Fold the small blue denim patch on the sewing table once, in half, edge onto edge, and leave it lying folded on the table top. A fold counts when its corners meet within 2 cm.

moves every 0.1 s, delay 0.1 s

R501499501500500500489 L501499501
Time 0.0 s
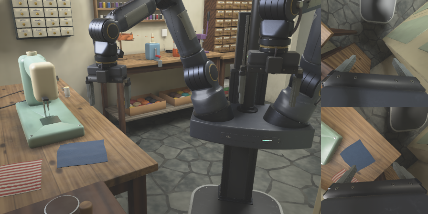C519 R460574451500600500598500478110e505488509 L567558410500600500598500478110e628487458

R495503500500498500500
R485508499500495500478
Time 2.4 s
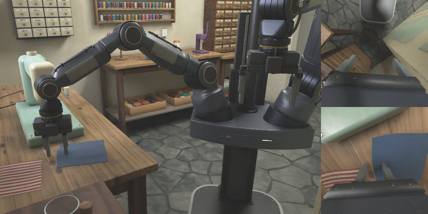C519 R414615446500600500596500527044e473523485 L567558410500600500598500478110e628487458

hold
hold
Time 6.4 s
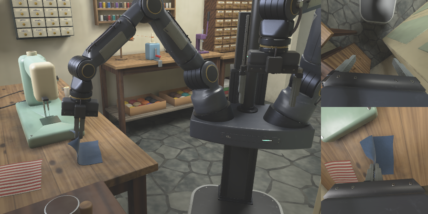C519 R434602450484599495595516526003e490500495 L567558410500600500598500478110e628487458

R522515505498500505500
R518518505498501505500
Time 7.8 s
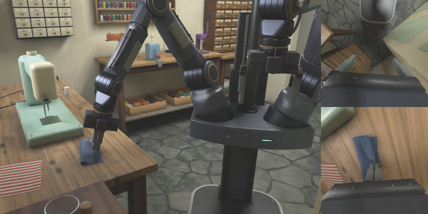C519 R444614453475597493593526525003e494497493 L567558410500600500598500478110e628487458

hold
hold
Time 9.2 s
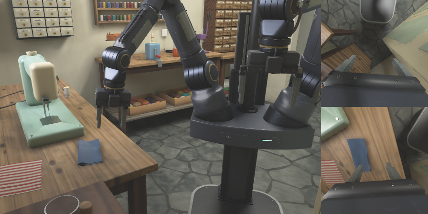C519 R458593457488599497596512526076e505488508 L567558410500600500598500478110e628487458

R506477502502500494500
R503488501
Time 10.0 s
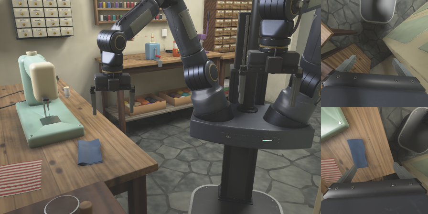C519 R461583458496600499596504526110e507487511 L567558410500600500598500478110e628487458

hold
hold
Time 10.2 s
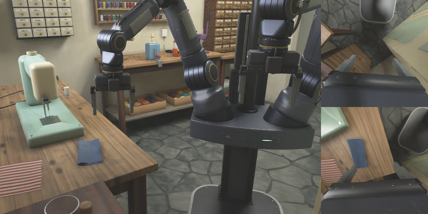C519 R461583458496600499596504526110e507487511 L567558410500600500598500478110e628487458

hold
hold
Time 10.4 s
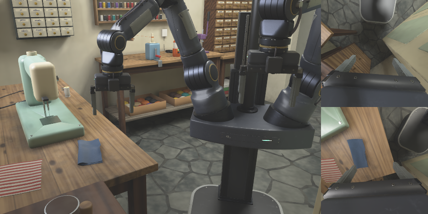C519 R461583458496600499596504526110e507487511 L567558410500600500598500478110e628487458

done
